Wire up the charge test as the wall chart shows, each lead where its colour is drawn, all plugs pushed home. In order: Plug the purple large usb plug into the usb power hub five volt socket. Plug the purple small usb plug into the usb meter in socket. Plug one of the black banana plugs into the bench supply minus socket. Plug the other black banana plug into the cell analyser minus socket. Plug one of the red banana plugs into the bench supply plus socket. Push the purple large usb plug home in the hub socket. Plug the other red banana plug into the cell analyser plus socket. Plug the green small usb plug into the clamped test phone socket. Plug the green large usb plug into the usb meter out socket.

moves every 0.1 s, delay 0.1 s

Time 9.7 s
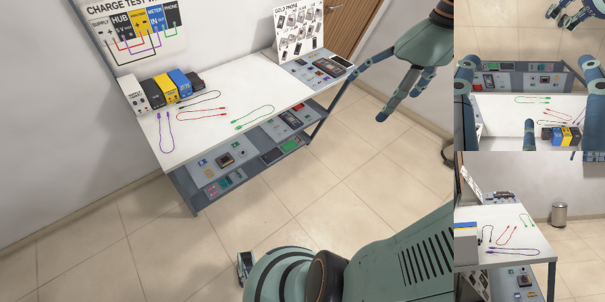C557 R592571336500600500400500494142t500418647i571541647m429541647e555507257

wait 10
R500502500
R500507500e500506500
R500512499e500514500
R500517498e499521501
R500519498500500500500e499524501
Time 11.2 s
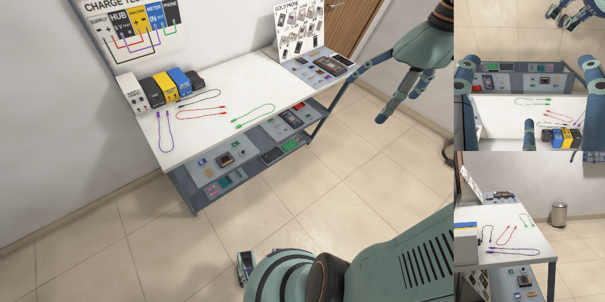C557 R592572335500600500400500494142t500418647i571541647m429541647e555506257

R500522500e500524501
R500525501e500523500
R500523501e500522500
R500519500e500521500
R500519500e500521500
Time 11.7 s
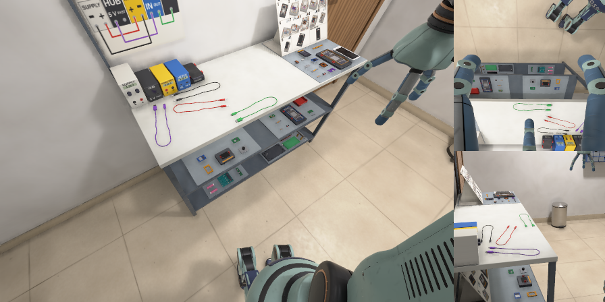C557 R592572334500600500400500494142t500418647i571541647m429541647e554508257

R500518501e500521500
R500519501e500520500
R500521500e499520500
R500520500e499520500
R500520500e499520500
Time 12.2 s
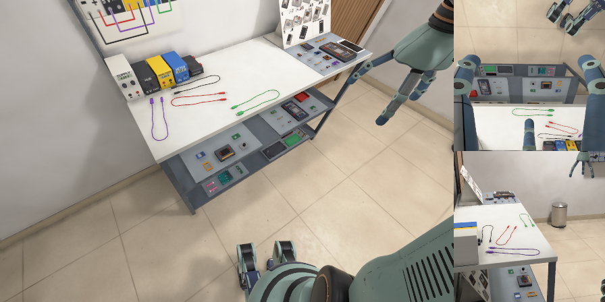C557 R592572334500600500400500494142t500418647i571541647m429541647e554508256

R500521501e499520501
R500521501e499520501
R500521501e499520501
R500521500e498520501
R500520500e498520501
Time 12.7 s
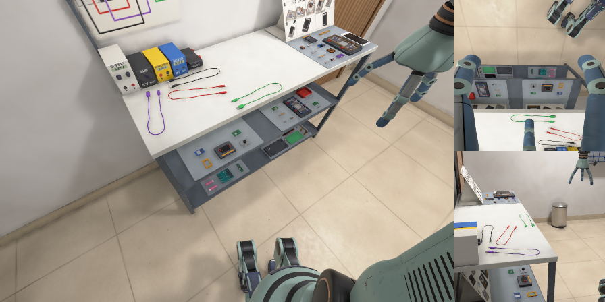C557 R593573333500600500400500494142t500418647i571541647m429541647e554508255

R500519500e498520501
R500521500e498521501
R500522500e497522501
R500519500e497522501
R500515500e496521501
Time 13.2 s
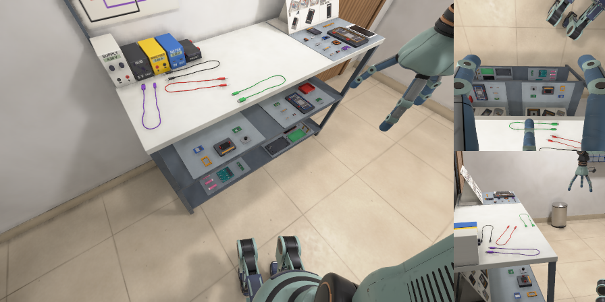C557 R593572329500600500400500494142t500418647i571541647m429541647e552508253

R500511500e497519501
R500506500e498512500
R500502499
hold
hold
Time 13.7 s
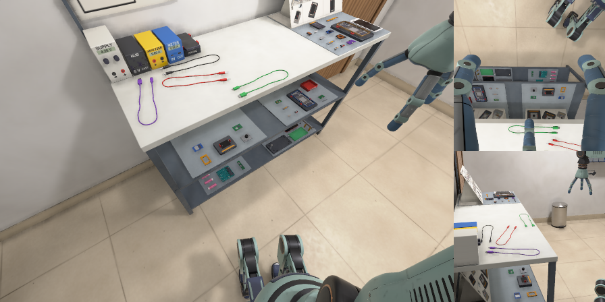C557 R593569327500600500400500494142t500418647i571541647m429541647e551507251

hold
hold
B502500502
B510501511
B522503523
R500501503500500500500 B534505536
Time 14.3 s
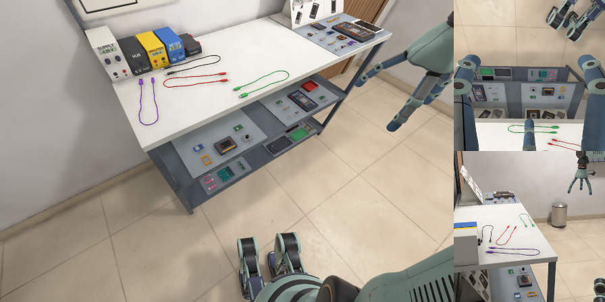C557 R593569327500600500400500494142t500418647i571541647m429541647e551507252

B544506547
B552508556
B558509562
B562510566
B563510567
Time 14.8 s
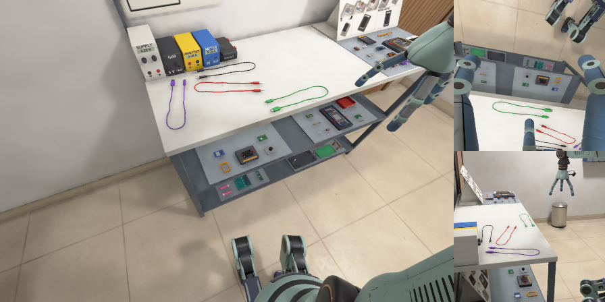C557 R593569327500600500400500494142t500418647i571541647m429541647e551507251

B561510566
R499500499 B558510563
B552509557
B544507548
B534505537
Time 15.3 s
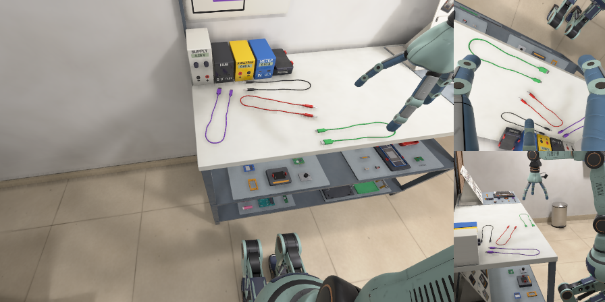C557 R593569327500600500400500494142t500418647i571541647m429541647e551507253

B523503524
B511501512
hold
hold
hold
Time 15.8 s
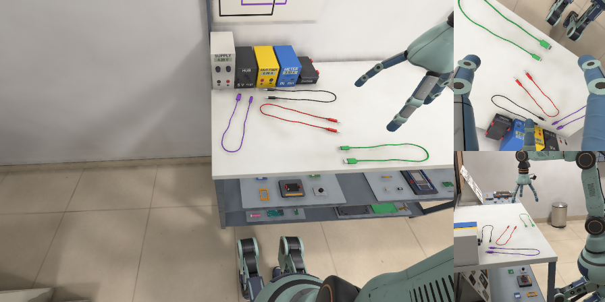C557 R593569327500600500400500494142t500418647i571541647m429541647e551507251

hold
hold
hold
R496501502500502500500t500502500i498499500m502499500
R491502505500505501500t500512500i490494500m510494500
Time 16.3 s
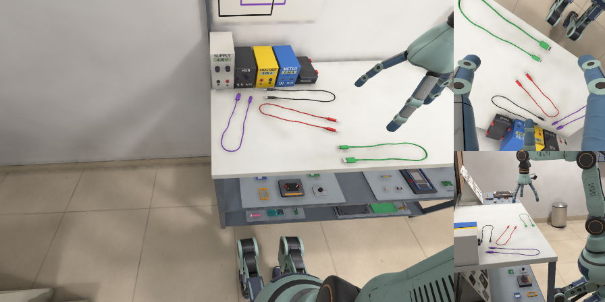C557 R593569327500600500400500495142t500418647i571541647m429541647e551507251

R486503509500510502500i490494500m510494500
R481504512500513502500t500510499i491495499m509495499
R476505514500516503500t500507499i491495499m509495499
R473506516501518503500t500506500i490495500m510495500
R472506517501518503500t500505500i489494500m511494500
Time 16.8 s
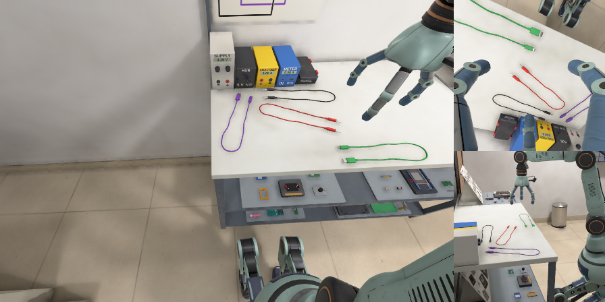C557 R583571333496600500402496518114t500434646i556532646m444532646e552508253

R471506518501518503500t500506500i489494500m511494500
R471506517501519503500t500507500i490494500m510494500
R471507516502519503500t500508500i490494499m510494499
R470507516502519503500t500509500i490494495m510494495
R471508515502518503500t500509500i490494491m510494491
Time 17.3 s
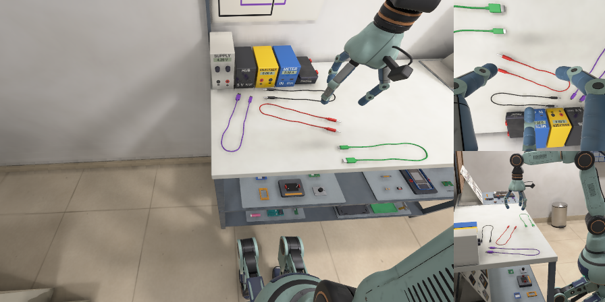C557 R567575343493600504414492551083t500444646i540523646m460523646e552509256

R472509516502518503500t500509500i488493487m512493487
R472509516502518503500t500512495i490494491m510494491
R471510517503518503500t500512492i490494495m510494495
R469511517503519503500t500512489i497498499m503498499
R469512517503519502500t500512490i496498499m504498499
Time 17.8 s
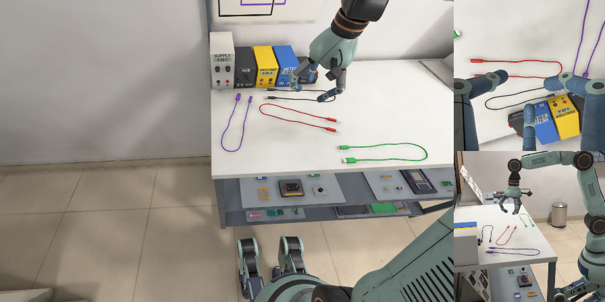C557 R551580352491599511437486577046t500462640i524514633m476514633e551510259

R471513517503518502500t500509494
R471515517503518502500t500507498i498499500m502499500
R471516517503518502500t500502502i499499500m501499500
R471515518503519502500t500498502i493496497m507496497
R471516518503519501500t500495500i499500500m500499500
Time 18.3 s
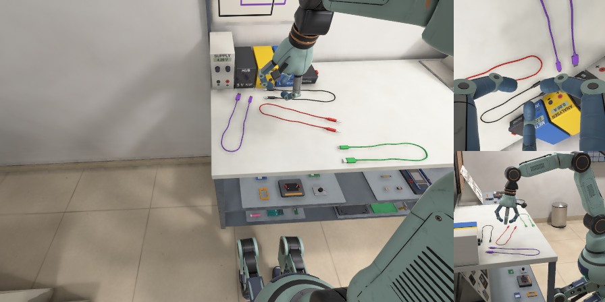C557 R535588362494598519468480593034t500473634i521512633m479512633e548513266

R470517517504519501500t500503498i501501501m499501501
R470518516504518501500
R470517517504518501500
R472516518503518500500i501500500
R474515517503517500500
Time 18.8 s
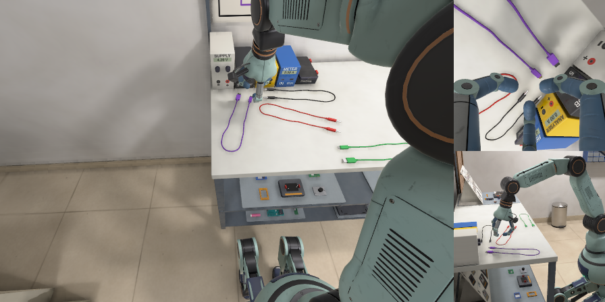C557 R519597372501597526502474597032t500475633i521512633m479512633e541519276

R477513514503514500500
R483510510502511500500
R489507506502507500500
R495503503
hold
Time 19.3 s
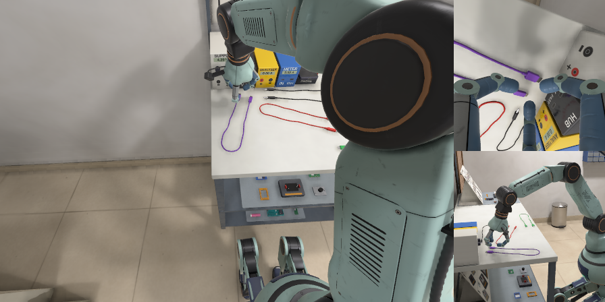C557 R509603378507596528522471593033t500475633i521512633m479512633e536523282

R500500500
hold
Rt500508502
Rt500508507
Rt500515500
Rt500520490
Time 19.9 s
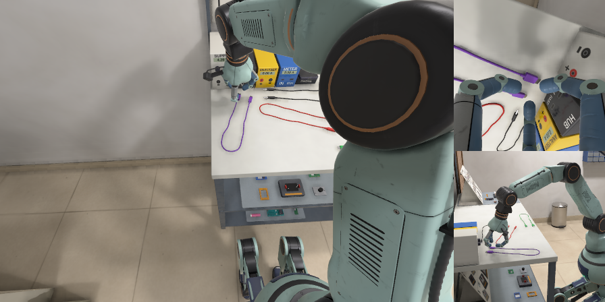C557 R509603378507596529522471593028t500482637i521512633m479512633e536523282

R500500500500501500500t500521489
Rt500519487
Rt500517485
Rt500516484
Rt500514483
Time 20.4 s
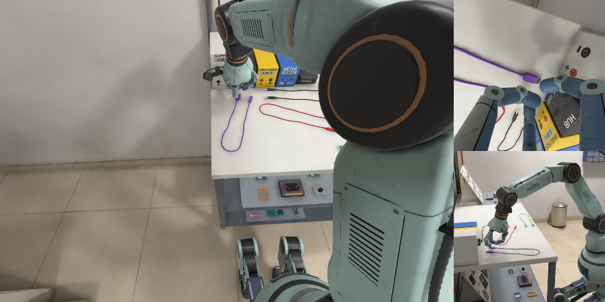C557 R509603378507596529523471593023t500511620i521512633m479512633e536523282

Rt500512485
hold
Rt500504496
hold
R500501500t500500499
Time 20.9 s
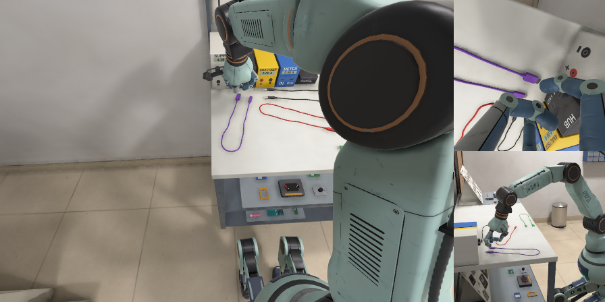C557 R509603378507596529523471593035t500528601i521512633m479512633e536523282

R500507500500499500500t500500499
R501514500t500500501
R501520500500499500500
R500522500t500500502
R500517500
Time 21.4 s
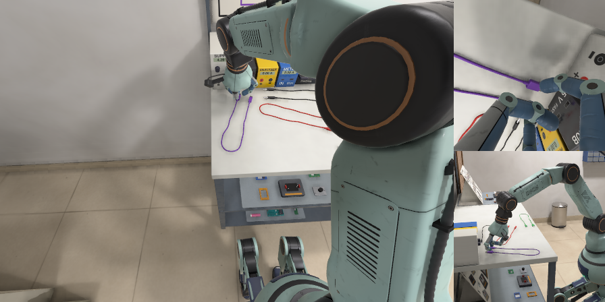C557 R509610378507596528521471593035t500528601i521512633m479512633e536524283

R501511500t500500501
hold
hold
hold
Ri496498502m504497502
Rm504497501
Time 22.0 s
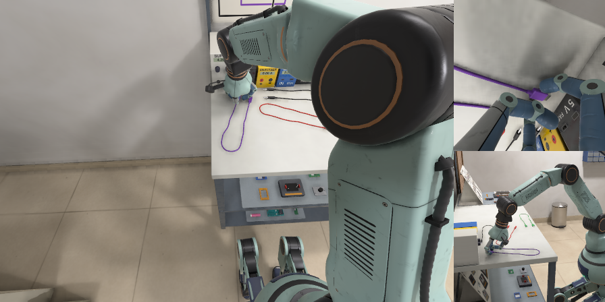C557 R510614378507596529521471593035t500528602i521512633m479512633e536525284

Ri492495495m508495495
Ri492495495m508495495
Rm508496495
Ri495498498m508496494
Rm508497494
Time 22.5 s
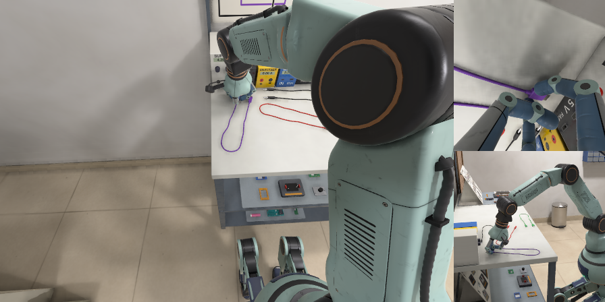C557 R510614378507596529521471593025t500528602i515507631m485507631e536525284

Rt500500498m507498495
Rt500499498m507500496
hold
Rt500499498m506500497
hold
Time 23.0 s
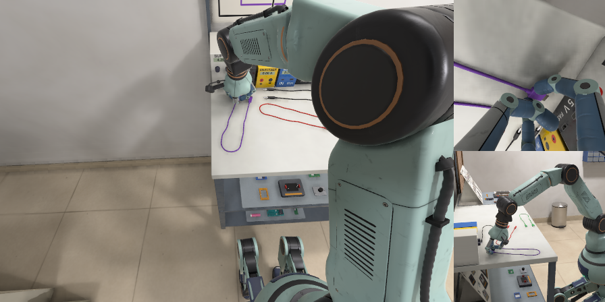C557 R510613378507596529521471593023t500527599i516507632m486506630e536525284

hold
R500496500
R499491500
R500489500
R500490501
R500493501
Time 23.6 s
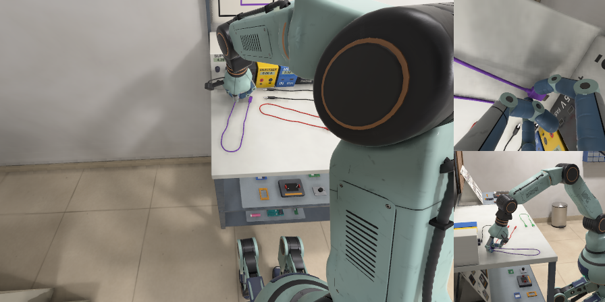C557 R510610378507596529521471593023t500527599i516507632m486506630e536524283

hold
hold
hold
R501497498500498500500
R503494496500496500500
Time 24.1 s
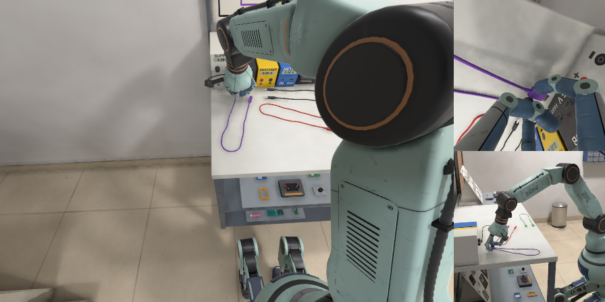C557 R510608378506596529520471593023t500527599i516507632m486506630e536524282

R505493493501493501500
R505495491502491501500
R506496495502488502500
R505498500502487502500
R504499505502487502500
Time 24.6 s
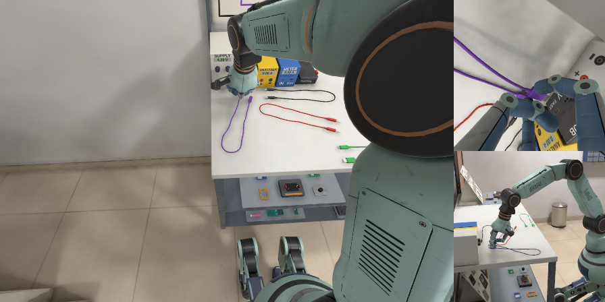C557 R512606376499595532505468595023t500527599i516507632m486506629e539520278

R503500507502488502500
R501500511503490503500
R500501513503492503500
R499502513502495502500
R499502510501498501500
